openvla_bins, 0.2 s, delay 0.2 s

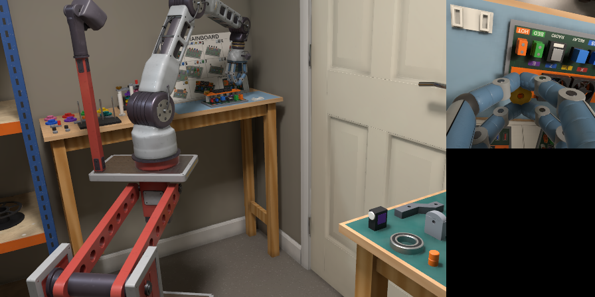R 58 -307 1973, -6 96 28, -81 12 -58, 0, tips 19 -6 146, 18 5 147, -18 6 146, -18 -5 147. Base. Camera 1272, -6 -95 -32

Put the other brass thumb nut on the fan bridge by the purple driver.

128 130 128 129 128 128 0 128 128 128 128 128 128 128 128 128 128 128 128 128 128 128
